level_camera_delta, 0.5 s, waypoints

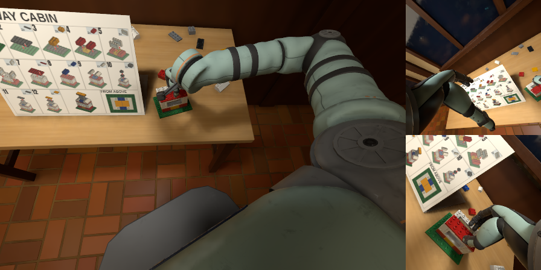R -47 465 368, -2 100 1, -41 -2 91, 22, tips 13 24 104, 18 59 105, 3 58 105. L -188 97 250, 0 100 0, 49 0 -87, 81, tips 13 10 103, 18 -89 104, 3 -90 105. Base. Head -30 55. Camera 1276, 9 90 42, 99 -10 0

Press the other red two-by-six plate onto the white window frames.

R502494502500500499498t500500500i500497500m500498500 L500501501 B500500500 E501500
